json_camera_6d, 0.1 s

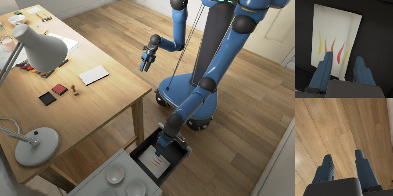R -27 -208 1239, -36 82 45, -71 7 -70, 38. L 70 283 896, -25 79 57, 67 -29 69, 38. Camera 924, 0 -64 -77
{"right": {"position": [-0.027, -0.208, 1.239], "rotation": [0.604, 0.574, -0.552, -0.709, 0.070, -0.702], "gripper": 0.038}, "left": {"position": [0.070, 0.283, 0.896], "rotation": [-0.704, -0.547, 0.452, 0.666, -0.289, 0.688], "gripper": 0.038}}

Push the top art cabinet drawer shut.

{"right": {"position": [-0.027, -0.209, 1.239], "rotation": [0.604, 0.574, -0.553, -0.708, 0.070, -0.702], "gripper": 0.038}, "left": {"position": [0.083, 0.249, 0.876], "rotation": [-0.704, -0.543, 0.457, 0.666, -0.283, 0.690], "gripper": 0.038}}
